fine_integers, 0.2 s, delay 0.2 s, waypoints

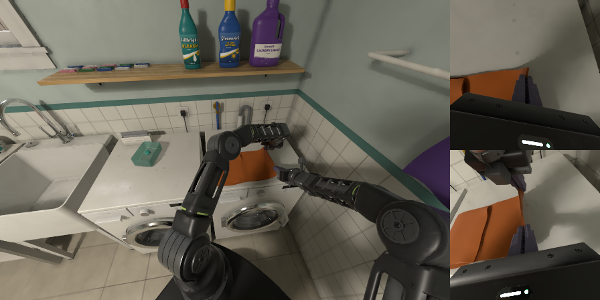R 633 141 918, 50 65 -57, 74 -66 -11, 4. L 752 259 919, 40 31 -86, 44 -89 -12, 4. Camera 41 50 1562, 58 43 -69, 60 -80 0
63260,14127,91836,-22500,-9284,-10988,351,75206,25901,91850,-27619,-6027,-7017,369

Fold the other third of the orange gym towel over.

58956,18651,99118,-22735,-9866,-11459,26,71071,30540,99307,-28177,-6431,-7331,486
